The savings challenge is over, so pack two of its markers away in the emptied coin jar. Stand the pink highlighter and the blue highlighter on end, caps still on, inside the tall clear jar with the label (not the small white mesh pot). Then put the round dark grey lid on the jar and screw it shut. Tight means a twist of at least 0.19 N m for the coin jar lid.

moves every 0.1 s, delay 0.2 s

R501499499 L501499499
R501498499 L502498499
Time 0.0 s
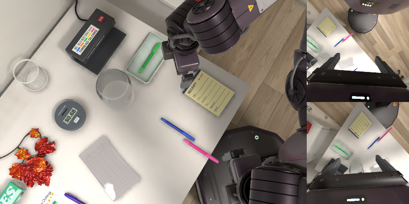C577 R521685318500600500522500402110e586614353 L546663242500600500521500402110e597590177

R502495499e499495500 L502495499e499496501
R502490499e499491500 L501491499e498491501
R501486500e499487500 L501487499e498487501
R501483500e499483500 L502484499e499483501
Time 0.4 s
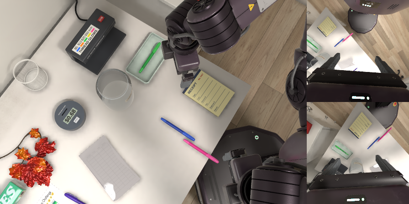C577 R521684318500600500522500402110e586613352 L546662242500600500521500402110e598589177

R501479499e499480500 L502479499e500480501
R502475499e499478499 L501476499e501479502
R502474499e500477498 L501474499e502479503
R501477499e499478499 L502477499e500480502
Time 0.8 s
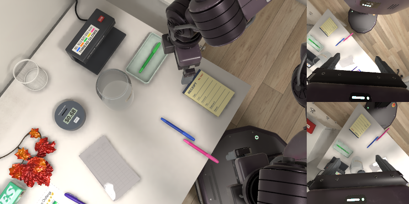C577 R520675318500600500522500402110e586606352 L546653242500600500521500402110e598582177

R501478499e499479499 L501479499e499480502
R501479499e499479499 L501479499e499480502
R501480499e499480500 L501480499e499480501
R502480499e498481500 L502481499e499480501
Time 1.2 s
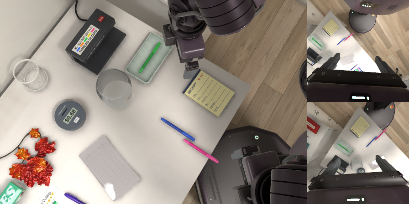C577 R521665318500600500522500402110e587596352 L546643242500600500521500402110e598572177

R502479499e499480500 L502479499e499480502
R501479499e499480500 L501479499e499480501
R501479499e499480499 L501479499e499480502
R501480499e499480500 L502480499e499481502
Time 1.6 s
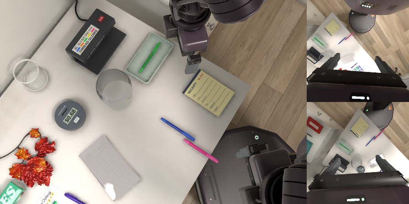C577 R521656318500600500522500402110e587587352 L546634242500600500521500402110e598563177

R501480499e499481500 L502481500e499481501
R502481499e499481500 L502482499e498481501
R502481499e499481500 L501482499e498481501
R501479499e499480500 L501480499e499481501
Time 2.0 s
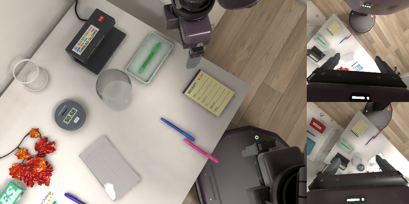C577 R520647318500600500522500402110e587578352 L546625242500600500521500402110e598554178

R501480499e498480500 L502480499e499480501
R502480499e499480500 L502479499e499480501
R502479499e499480500 L502479499e499480501
R502479500e499480500 L502480499e499480501
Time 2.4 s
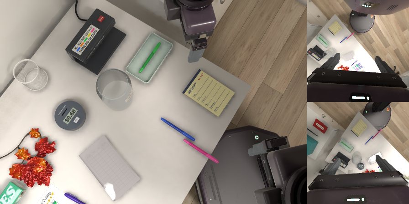C577 R520639318500600500522500402110e587569352 L546617242500600500521500402110e598546177

R501479499e499479500 L501479499e499480502
R501478499e499479499 L501479499e499480502
R502479499e499480499 L502479499e499480501
R502480499e499480500 L502480499e499480501
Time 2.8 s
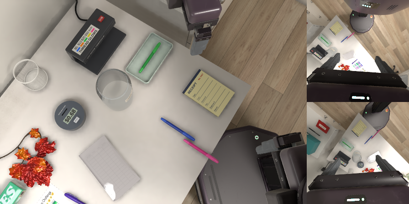C577 R520628318500600500522500402110e587558352 L546606242500600500521500402110e598534177

R502479499e498480500 L502480499e499480501
R501480499e498480500 L502481499e498480501
R501483499e498481501 L501483499e497481501
R502486499e497484502 L501486499e495483500
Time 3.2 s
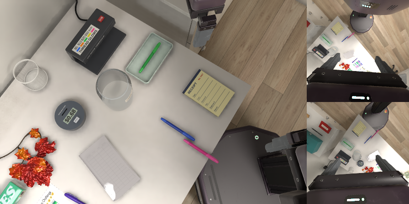C577 R521620318500600500522500402110e587551352 L546599242500600500521500402110e598527177

R502490499e498489501 L502491499e496488500
R502495499 L502495499
hold
hold
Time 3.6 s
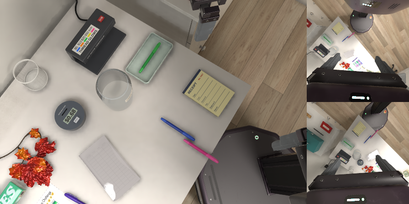C577 R520616318500600500522500402110e586544353 L546594242500600500521500402110e597520177

hold
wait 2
R500501499
R497505499499499501500
R493510498498498502500
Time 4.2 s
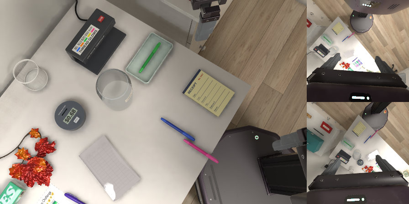C577 R521615318500600500522500402110e586544353 L546593242500600500521500402110e597520177

R489516498496497503500
R486522496495496504500e493514510
R483527494494495505500e492517511
R480533490492496507500e490522512
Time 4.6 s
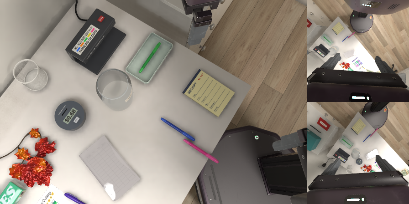C577 R517620317498600496524497403110e584547355 L546593242500600500521500402110e597520177

R478537486491497508500e490528514
R478541482490497509500e489532514
R478545479489499510500e489536514
R478548475488501511500e489541513
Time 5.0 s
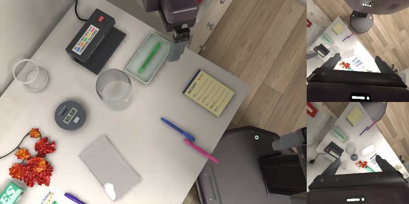C577 R508635313490598484531488406110e580557360 L546593243500600500521500402110e597520177

R480550473487504511500e491545511
R483553474487507509500
R488557476489510508500
R495562478491513506500
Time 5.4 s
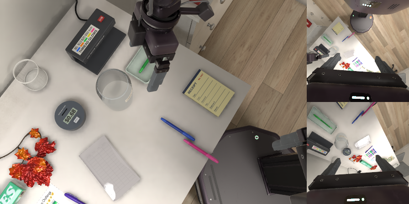C577 R497657303475591467533476409110e575575366 L546593242500600500521500402110e597520177

R502565479493515505500
R511568478495516503500e501555495
R522569477497517500500e503555490
R532567475499518497500e506553487
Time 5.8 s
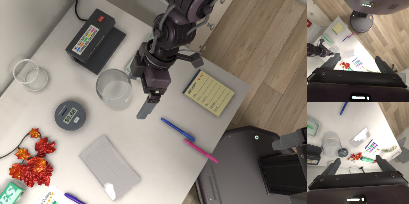C577 R494685293461583461518465408110e573598367 L546593243500600500521500402110e597520177

R543566475501518495500e508551483
R552562472502516494500e511549480
R560555471504515492500e513547477
R565547470505514490500e514543475
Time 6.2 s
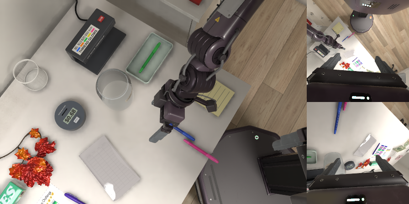C577 R507716283455584470492463407110e576621361 L546593242500600500521500402110e597520177

R569539469506512489500e514538474
R566528470507511489500e511533472
R555514474508511491500e506527474
R539503480509509494500e499521477
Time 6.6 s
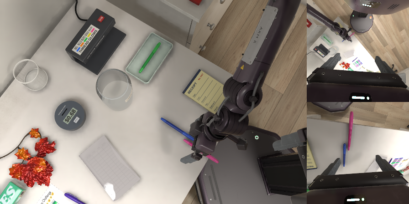C577 R535738270463592485468473409110e582641351 L546593242500600500521500402110e597520177

R526496485509508496500e494516480 L501500499
R516492490508507497500e492511484
R510490493507505498500
R507490495506504499500
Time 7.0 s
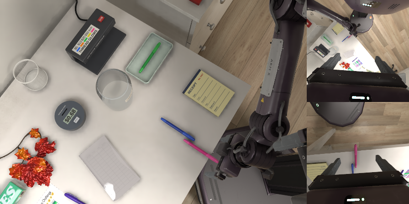C577 R553741261472596503452488413110e582650340 L546593242500600500521500402110e597520177

R506491497506504500500
R505493497505503501500
R503495498503502501500
R502497499
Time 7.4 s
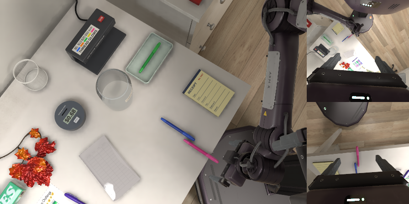C577 R557737259474596514446498416110e578653335 L546593242500600500521500402110e597520177

hold
hold
hold
hold
hold
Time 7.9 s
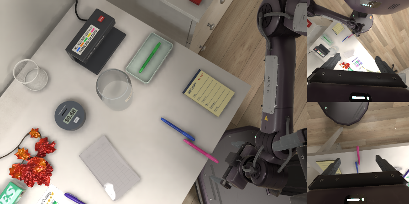C577 R557735259474595517445500417110e576653334 L546593242500600500521500402110e597520177

R502499499
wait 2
R501500499501500500460
R501504499502500503460
R499508500504500506460
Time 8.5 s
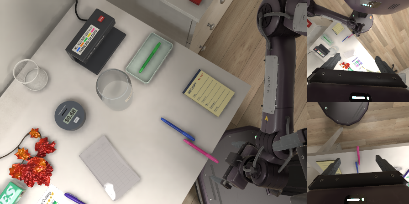C577 R557735259474595517445500417110e576653334 L546593242500600500521500402110e597520177

R497514502508500511500
R496519502510500514500
R494520503511500516460
R496519504511500516460
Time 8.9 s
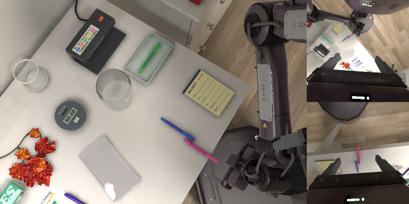C577 R557739259465591523445500417102e566653327 L546593243500600500521500402110e597520177

R497518503510500515460
R498517502509500513472
R499515502506500509500
R500513501503500504500
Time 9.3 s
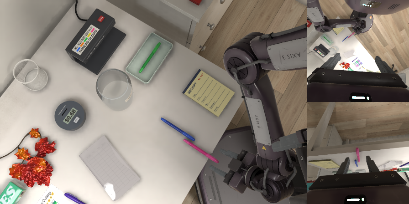C577 R554748261444574537445500417044e558656308 L546593242500600500521500402110e597520177

R501510500
R501506500
hold
hold
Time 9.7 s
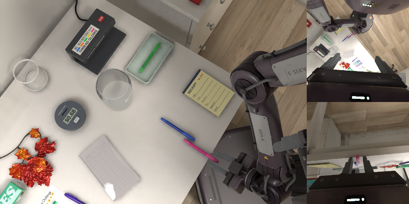C577 R553754261438567542444500417031e562659300 L546593242500600500521500402110e597520177

R501500500
hold
R501500500500500500470
hold
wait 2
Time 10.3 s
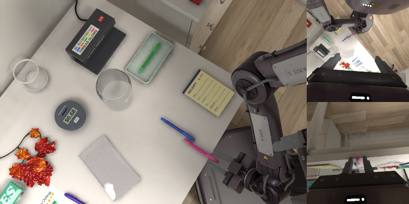C577 R553755261438567541445500417031e562659300 L546593242500600500521500402110e597520177

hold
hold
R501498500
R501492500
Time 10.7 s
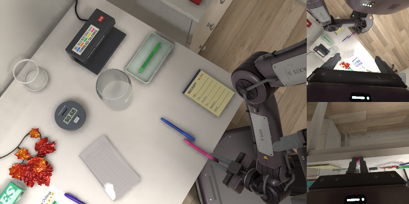C577 R553755261438567541445500417011e562659300 L546593242500600500521500402110e597520177

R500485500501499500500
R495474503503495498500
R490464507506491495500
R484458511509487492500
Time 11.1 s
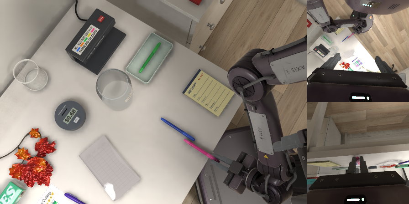C577 R553750261438567541446502416012e560658301 L546593242500600500521500402110e597520177

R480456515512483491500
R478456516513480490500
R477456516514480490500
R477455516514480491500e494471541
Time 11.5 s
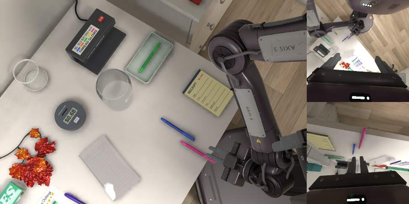C577 R545732267438570536468520407012e548648313 L546593242500600500521500402110e597520177

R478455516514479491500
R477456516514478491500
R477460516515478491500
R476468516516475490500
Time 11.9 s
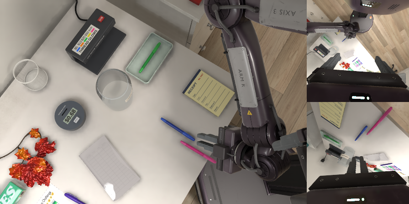C577 R534710275438573530508544410000e545631336 L546593242500600500521500402110e597520177

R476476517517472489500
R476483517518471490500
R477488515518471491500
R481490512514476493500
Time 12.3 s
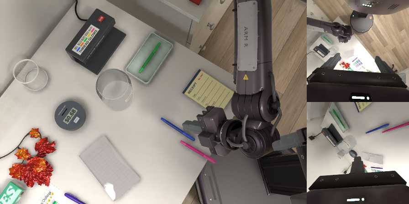C577 R524699282439575525544558431000e552623349 L546593242500600500521500402110e597520177

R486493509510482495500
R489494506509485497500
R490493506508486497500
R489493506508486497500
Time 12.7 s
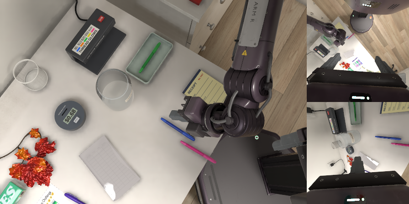C577 R516696287440577519569563463000e565620358 L546593242500600500521500402110e597520177

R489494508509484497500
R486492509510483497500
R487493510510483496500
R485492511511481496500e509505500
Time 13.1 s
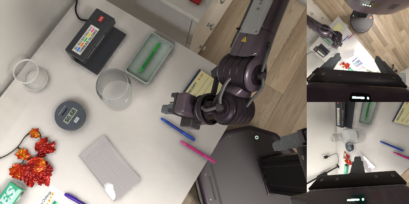C577 R510693290440578515578562489000e575622361 L546593242500600500521500402110e597520177

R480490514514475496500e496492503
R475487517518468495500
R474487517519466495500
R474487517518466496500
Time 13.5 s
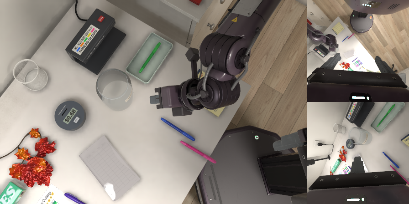C577 R502690296441580509578555530000e579623361 L546593242500600500521500402110e597520177

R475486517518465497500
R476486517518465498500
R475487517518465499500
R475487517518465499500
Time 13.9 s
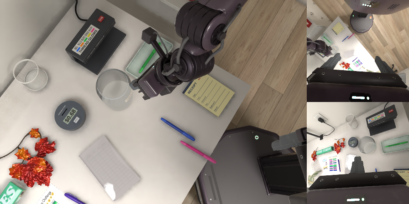C577 R490684304443582501550534579000e574611365 L546593242500600500521500402110e597520177

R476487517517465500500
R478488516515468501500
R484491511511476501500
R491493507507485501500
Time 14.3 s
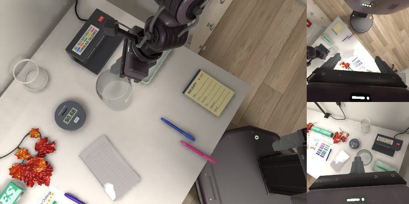C577 R478679312445583493501509600000e572604366 L546593242500600500521500402110e597520177

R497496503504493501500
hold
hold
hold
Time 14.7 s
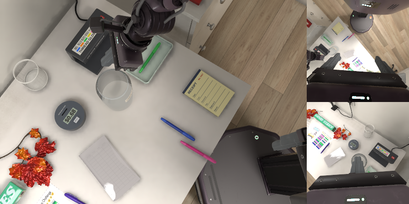C577 R474677315446584490481500598000e572603366 L546593242500600500521500402110e597520177

hold
R507504495503496500530
R515509490507491499500
R525515482512484499500
R533521476517478499500
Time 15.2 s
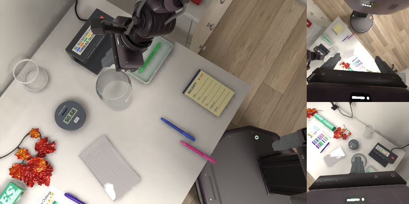C577 R475678314446584490479498598000e572603366 L546593242500600500521500402110e597520177

R537525474519475499500
R538526474519473498500
R539527473519472497500
R538526472519472497500
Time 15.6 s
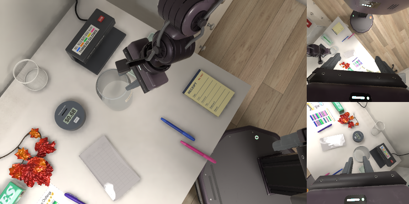C577 R488687305450587494450477583030e571608365 L546593242500600500521500402110e597520177

R538526473518473497500
R539527473518472496500
R539526473517472495500
R538525473516472495500
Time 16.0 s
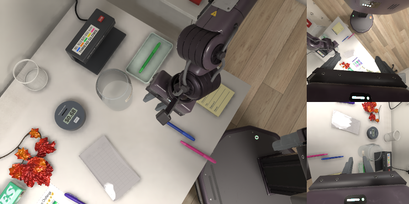C577 R505700293456590500420461545030e571619361 L546593242500600500521500402110e597520177

R539526473516471495500
R539527473516471494500
R538527473515471494500
R539527473515471493500e480522471
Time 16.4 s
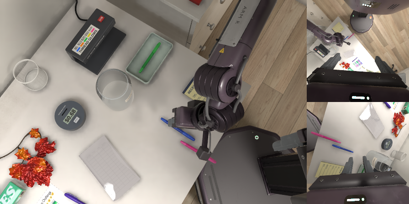C577 R522712281462592505408462495030e569631354 L546593242500600500521500402110e597520177

R539526473514471493500e475521464
R537526473513471493500e477521459
R538526474513472492500e484523456
R535523476512474492500
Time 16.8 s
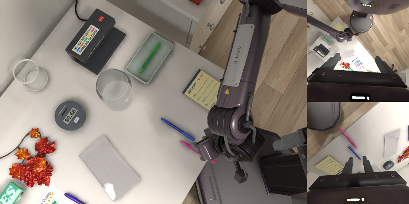C577 R539724270467594510418477447030e561641341 L546593242500600500521500402110e597520177

R528518482509480494500
R518511489506487496500
R509505494
R503501498500499499500
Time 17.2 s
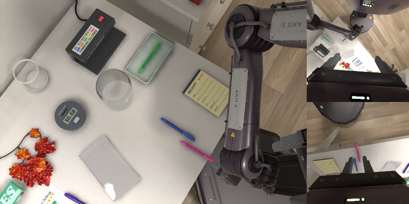C577 R553734260472595515444497417030e557651323 L546593242500600500521500402110e597520177

R501500500
hold
R501499500500500500500
hold
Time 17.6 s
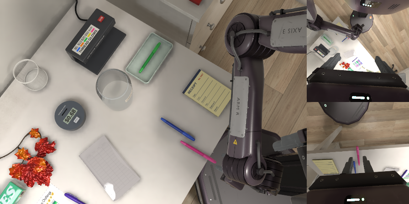C577 R555736258474595516448500414030e558652321 L546593242500600500521500402110e597520177

R501500500
R500504500502500503500
R498509501504500507500
R497514502507500512500
R496518503509500515500
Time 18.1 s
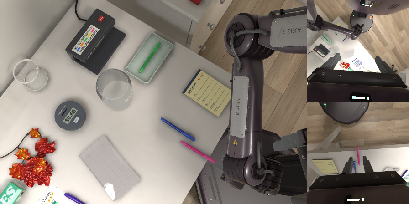C577 R555737258472594517448500414030e558652320 L546593242500600500521500402110e597520177

R496519503510500516500e502510466
R495519503510500517500e505511462
R497519502509500516500e508510462
R498517502508500514500e509507465
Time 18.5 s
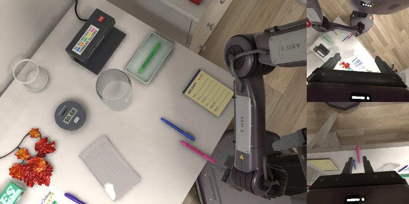C577 R553744260453584529448500414030e558656309 L546593242500600500521500402110e597520177

R498515501506500509500e506503473
R499513501503500504500e502501481
R500509500
R501505500
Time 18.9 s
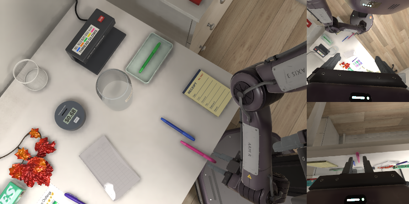C577 R551752261437568538448500414030e561659294 L546593242500600500521500402110e597520177

R501503501500500500500
hold
hold
hold
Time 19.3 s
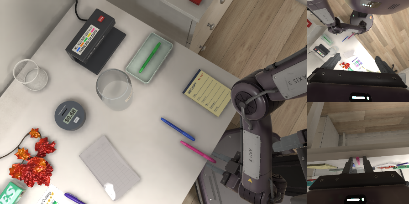C577 R551756261436567539448500414030e561659290 L546593242500600500521500402110e597520177

R501499500500500500470
hold
hold
hold
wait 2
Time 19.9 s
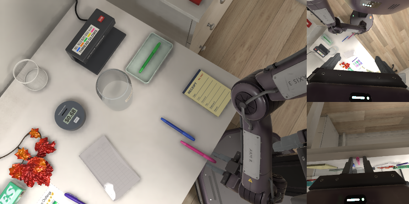C577 R551756261436567539448500414030e561659291 L546593242500600500521500402110e597520177

hold
hold
R501496500
R501490500
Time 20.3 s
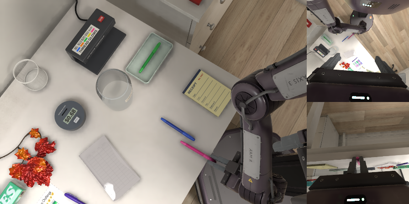C577 R551756261436567539448500414011e561659291 L546593242500600500521500402110e597520177

R497480503498501501500
R491470507495503502500
R483464513492506503500
R476461518490508505500
